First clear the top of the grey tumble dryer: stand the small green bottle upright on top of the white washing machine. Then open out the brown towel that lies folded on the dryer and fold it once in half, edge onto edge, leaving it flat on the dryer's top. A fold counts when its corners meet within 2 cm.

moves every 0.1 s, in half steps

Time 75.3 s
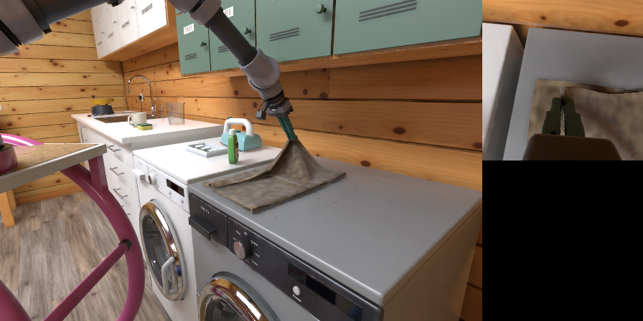C515 R546546484542584533561500421004e452434417

R508572546491500506500
R509566541490500512500
R504556534489500514500
R503546525490500512500
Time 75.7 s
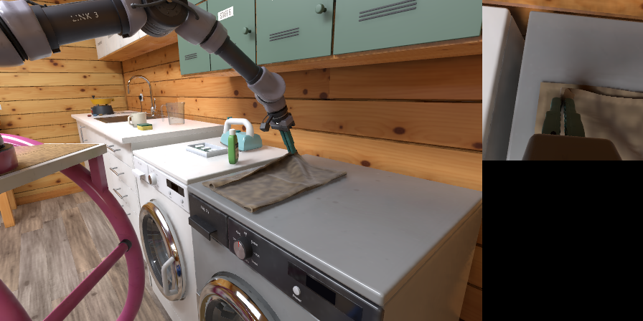C515 R547558491536589528561500421004e454452428

R501538517491500511500
R500534512492500509500
R498520506
hold
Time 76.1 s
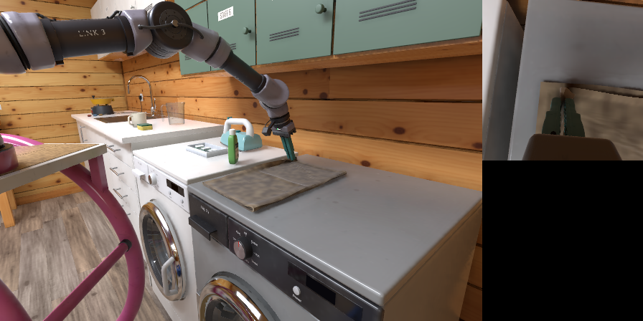C515 R547566494530593523561499421004e455464431

R498496499
hold
hold
R498496499500500500518
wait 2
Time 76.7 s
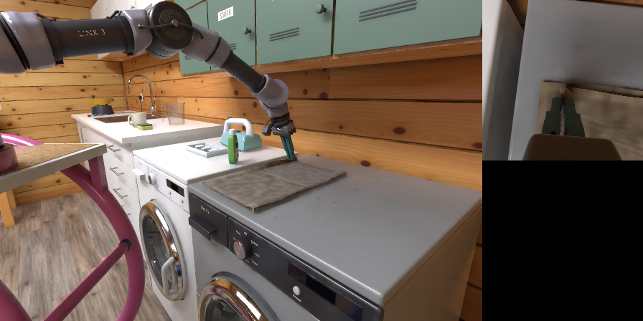C515 R547565494530593523561500421004e455464431

R498498499
hold
hold
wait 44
R498494499500500500508
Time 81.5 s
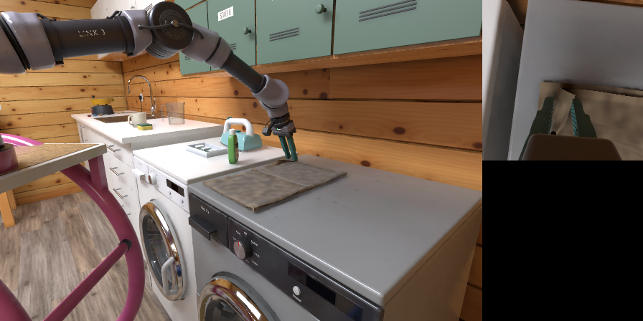C515 R547566494530593523561500421022e455464431

R499478497506500494500
R495458492510500488512
R475444476509500489500
R451442461e469392482
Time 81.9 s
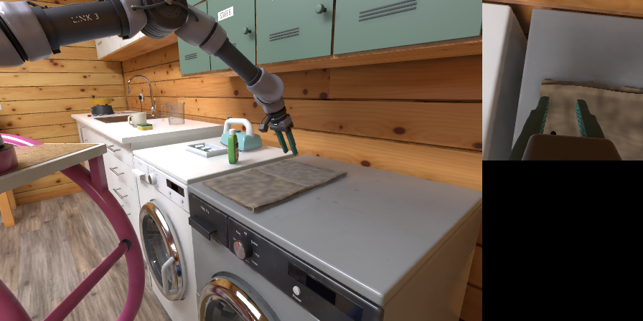C515 R546559492535590527561500421034e454453429

R436446444499500502500
R426452438495500504500
R424456434494500506500
R423456435496500507500
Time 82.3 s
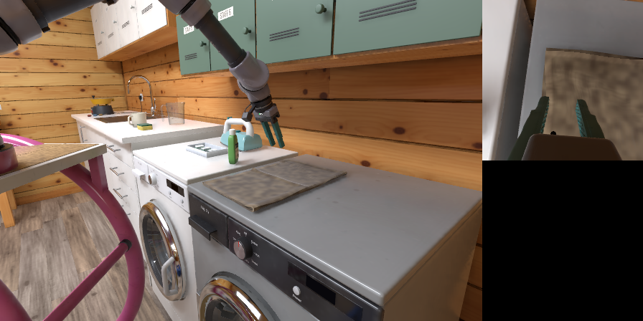C515 R530548479533591525561500421034e446431423

R423454435495500508500
R422452437493500510511
R420450439491500511500
R423448438489500514521
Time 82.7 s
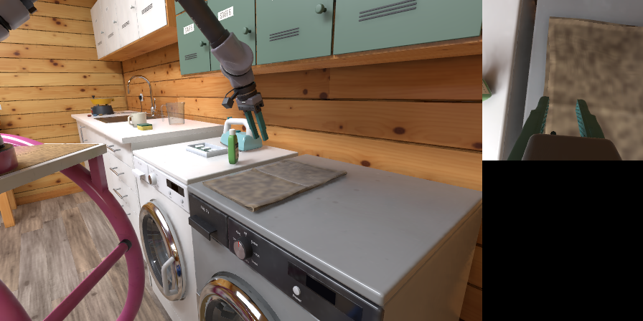C515 R515539466528594521561500421034e437415416

R423444443487500516500
R423444443486500517531
R422442444486500517500
R424442444487500516510
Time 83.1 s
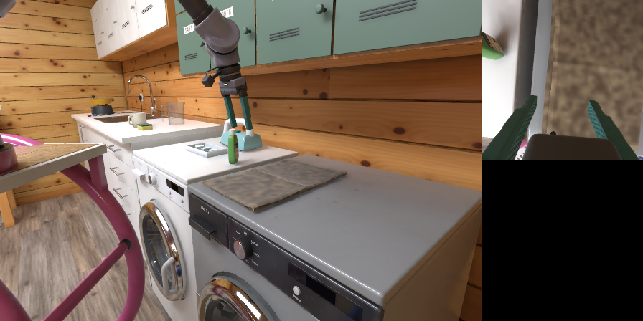C515 R499528454517598513561500421075e426403410

R424442444487500516500
R426444445487500516505
R438450455489500514500
R454462468491500511500
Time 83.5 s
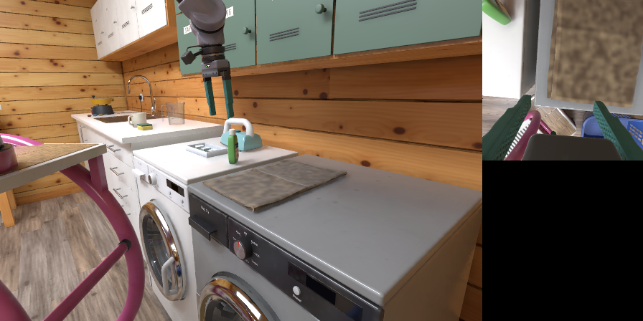C515 R487519445509599506561500421080e416394403

R473478483
hold
R498498499
hold
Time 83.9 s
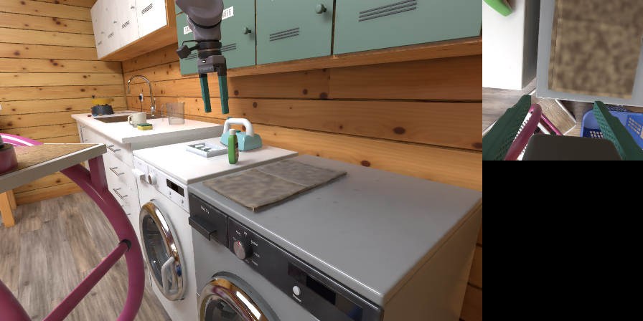C515 R484516442506600504561499421080e414392402

hold
hold
hold
hold
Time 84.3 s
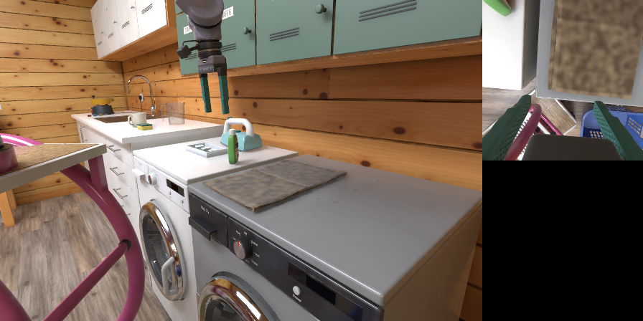C515 R484516442506600504561499421080e414392402

hold
hold
hold
hold
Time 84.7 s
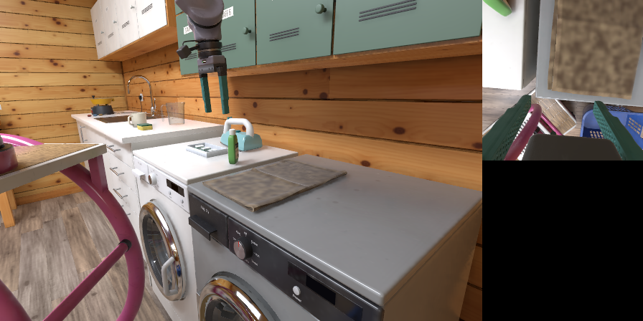C515 R484516442506600504561499421080e414392402

done
